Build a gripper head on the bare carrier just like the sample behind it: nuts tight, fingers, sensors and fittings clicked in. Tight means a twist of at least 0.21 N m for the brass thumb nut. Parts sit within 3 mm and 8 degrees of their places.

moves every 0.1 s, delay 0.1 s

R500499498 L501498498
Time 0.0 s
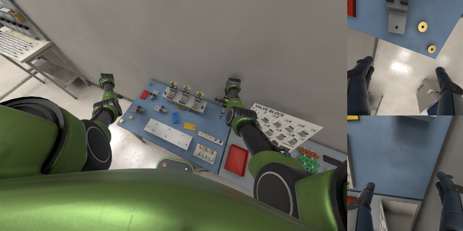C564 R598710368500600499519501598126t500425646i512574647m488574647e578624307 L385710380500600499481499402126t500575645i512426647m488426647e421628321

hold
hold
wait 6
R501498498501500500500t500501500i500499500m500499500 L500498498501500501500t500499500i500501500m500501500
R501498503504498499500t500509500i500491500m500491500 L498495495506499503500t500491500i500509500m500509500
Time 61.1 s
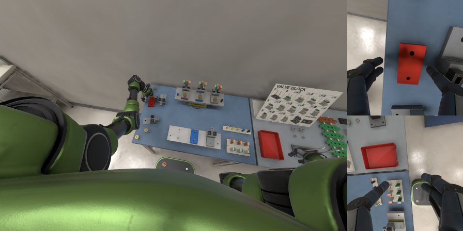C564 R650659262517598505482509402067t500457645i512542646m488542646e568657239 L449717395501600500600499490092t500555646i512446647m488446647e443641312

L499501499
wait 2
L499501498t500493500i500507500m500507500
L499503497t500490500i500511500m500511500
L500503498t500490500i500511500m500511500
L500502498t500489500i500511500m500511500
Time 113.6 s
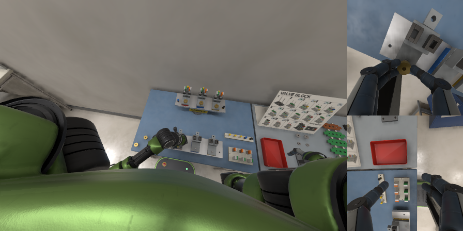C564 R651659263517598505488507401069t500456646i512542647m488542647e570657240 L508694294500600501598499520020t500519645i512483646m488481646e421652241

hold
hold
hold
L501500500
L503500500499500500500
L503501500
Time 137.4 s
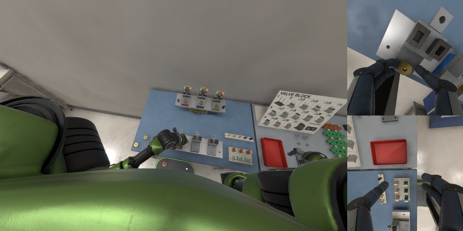C564 R651659263517598505488507401069t500456646i512542647m488542647e570657240 L509699295500600500596500527041t500530646i512472646m488472646e421652241

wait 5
L500500500t500491500i500508500m500508500
Lt500488500i500511500m500512500
Lt500488500i500511500m500512500
Lt500489500i500511500m500512500
Lt500495498i500501500m500502499
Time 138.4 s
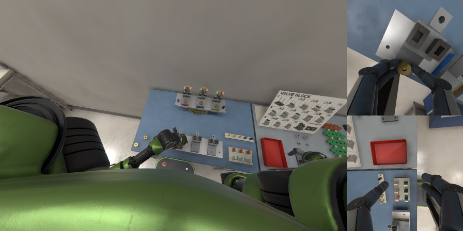C564 R651659263517598505488507401069t500456646i512542647m488542647e570657240 L509699295500600500596500527023t500521646i512481646m488480647e421652242

Lt500486493i500507496m500509495
Lt500478488i500514493m500516492
Lt500477488i500515493m500518492
Lt500476489i500515494m500519493
Lt500477490
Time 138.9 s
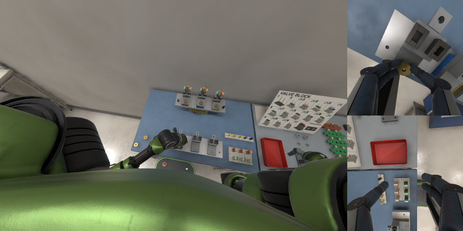C564 R651659262517598505488507401069t500456646i512542647m488542647e570657240 L509699295500600500596500527019t500518645i512483645m488481646e421652241

Li500514495
hold
L498499498501504499500
L499499498501511499500
L499499499500518499500
L499499499500522500500
L499499500500523500500
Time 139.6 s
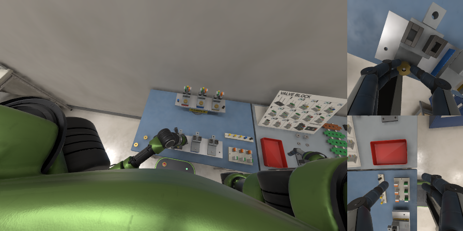C564 R651659263517598505488507401069t500456646i512542647m488542647e570657240 L509699295501600501599499513019t500518645i512484645m488481646e422652241

L499499501500524500500
L499499502500524500500
L499499502500524500500
L499499503501524499500
L499499504501525499500i500517494m500516494
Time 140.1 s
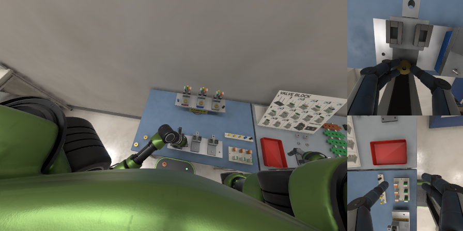C564 R651659263517598505488507401069t500456646i512542647m488542647e570657241 L509699295500600500598500480018t500518645i512482646m488484646e427653242

L499499504501522499500
L500499505500518500500
L500499506500513500500m500513494
L501499507501510500500i500519493m500512495
L502499507501509499500t500477489i500518493m500512494
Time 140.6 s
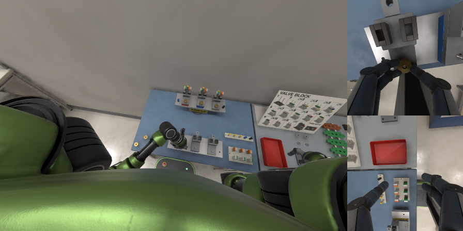C564 R651659263517598505488507401069t500456646i512542647m488542647e570657241 L510699295500600499589499455017t500518645i512481646m488487645e431654244

L502499507501509499500
L502499507501507499500
hold
hold
hold
